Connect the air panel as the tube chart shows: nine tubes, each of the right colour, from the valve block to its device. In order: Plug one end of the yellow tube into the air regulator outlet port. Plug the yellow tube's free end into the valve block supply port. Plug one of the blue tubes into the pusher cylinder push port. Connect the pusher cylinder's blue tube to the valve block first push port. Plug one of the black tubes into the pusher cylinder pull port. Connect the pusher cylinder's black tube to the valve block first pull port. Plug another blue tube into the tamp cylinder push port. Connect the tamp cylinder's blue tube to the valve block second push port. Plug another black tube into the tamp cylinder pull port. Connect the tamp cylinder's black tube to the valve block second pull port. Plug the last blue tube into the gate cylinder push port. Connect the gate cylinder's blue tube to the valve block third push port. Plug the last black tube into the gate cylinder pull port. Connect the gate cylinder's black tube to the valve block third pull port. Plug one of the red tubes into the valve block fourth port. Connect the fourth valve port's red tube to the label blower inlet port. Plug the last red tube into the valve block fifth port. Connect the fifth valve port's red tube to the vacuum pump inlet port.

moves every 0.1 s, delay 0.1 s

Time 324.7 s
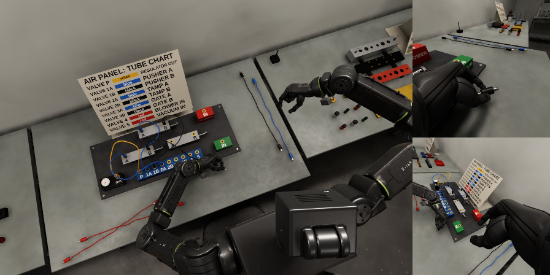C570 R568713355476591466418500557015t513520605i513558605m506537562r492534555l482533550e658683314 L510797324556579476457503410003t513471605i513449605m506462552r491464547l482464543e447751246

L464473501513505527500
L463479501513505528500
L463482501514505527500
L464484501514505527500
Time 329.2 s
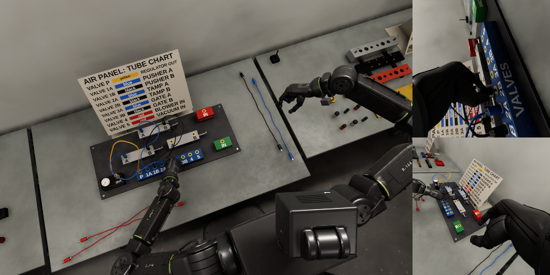C570 R568713355476591466418500557015t513520605i513558605m506537562r492534555l482533550e658682314 L455791328446566553435508424002t511470605i513448606m506462553r492464548l482465543e436739223

L499502499
hold
hold
hold
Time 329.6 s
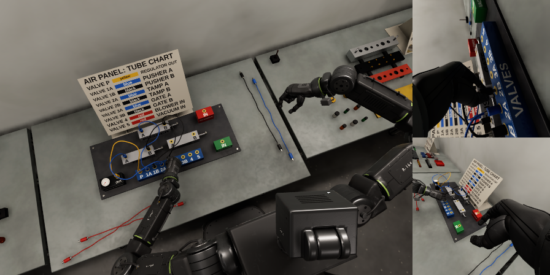C570 R568713355476591466418500557015t513520605i513558605m506537562r492534555l482533550e658682314 L455791328446566553435508424002t511470605i513448606m506462553r492464547l482465543e436739223

hold
hold
L499503499
hold
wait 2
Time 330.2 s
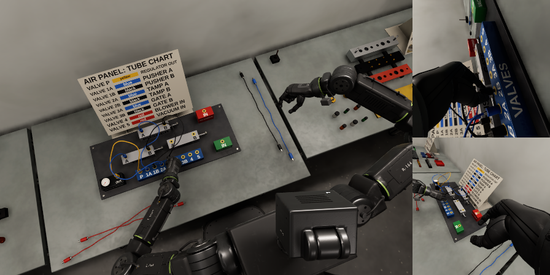C570 R568713355476591466418500557015t513520605i513558605m506537562r492534555l482533550e658682314 L455791328446566553435508424002t511470605i513448606m506462553r492464547l482465543e436739223

hold
L499500498
L499499499i503515495
Lt502492497i502511496m500500501r500501501l500501501
Lt502501499i501502498m499500504r500502505l501503503
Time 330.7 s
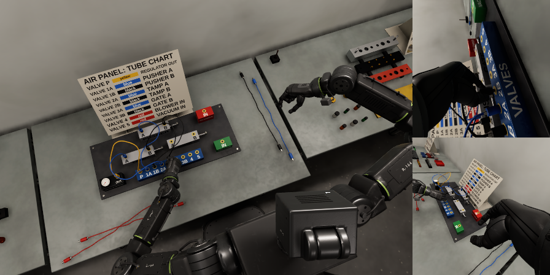C570 R568713355476591466418500557015t513520605i513558605m506537562r492534555l482533550e658682314 L455791328446566552435508424002t512470605i513448606m506462553r492464547l482465543e436739223

Lt501507500i499496499m499503507r500502507l501502506
Lt501507500i500495500m499501507r500501504
Lt500507500i499495500
Lt500503500m500499503r500500502
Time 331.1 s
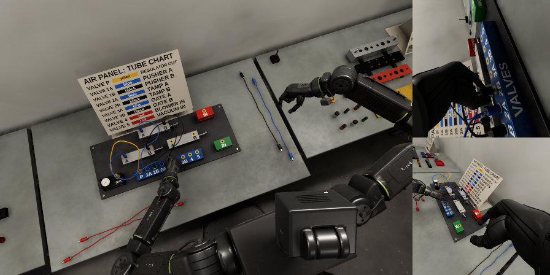C570 R567713355476591466418500557015t513520605i513558605m506537562r492534555l482533550e658682314 L455791328446566552435507424010t513476604i513445605m505464560r492466553l482467548e436739223

Li500499500l500500501
L500499499
L500495500i500501500
L501491500
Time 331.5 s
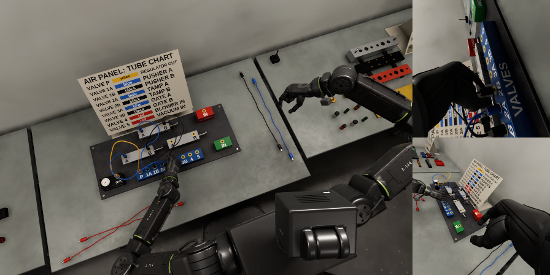C570 R567713355476591466418500557015t513520605i513558605m506537562r492534555l482533550e658682314 L454791328446566552435507424013t513478604i513443605m505463562r492466555l482467550e436739223

L501487501
L502487502
L501490502
hold
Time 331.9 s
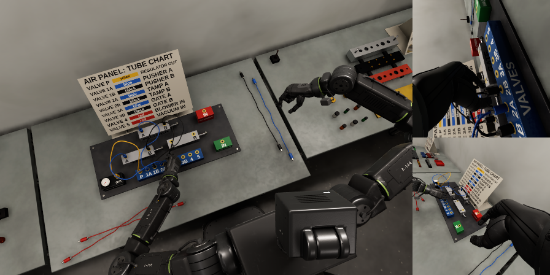C570 R567713355476591466418500557015t513520605i513558605m506537562r492534555l482533550e658682314 L455787329446566552435507424013t513478604i513443605m505463562r492466555l482467550e435737224

hold
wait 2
L499499499t500497500i500502500
L499498499t500496499i500504499
Lt501488497i502511497m500500498r500500499l500500499
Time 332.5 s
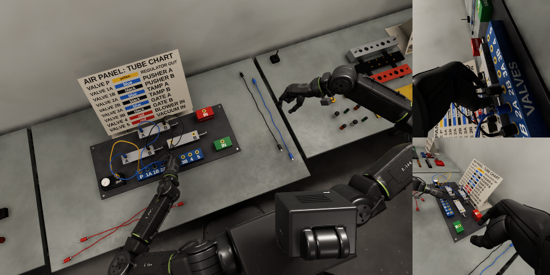C570 R567713355476591466418500557015t513520605i513558605m506537562r492534555l482533550e658682314 L455787329446566552435507424011t513477604i513444605m505463562r492466555l482467550e434737224

Lt500497500i500504500m500500501r500500501l500500501
Lt500499501m500500501
Lt499501502i499499502r500500501
Lt500498501i500503501
Lt500496500i500504500
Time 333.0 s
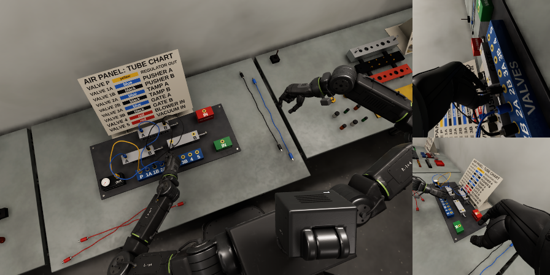C570 R567713355476591466418500557015t513520605i513558605m506537562r492534555l482533550e658682314 L455786329446566552435507424004t513473604i513449605m505463563r492466556l482467550e434737224

Lt500494500i501506500
Lt500495500i501506500
Lt500495500i501506500
L500500499t500494500i501507499
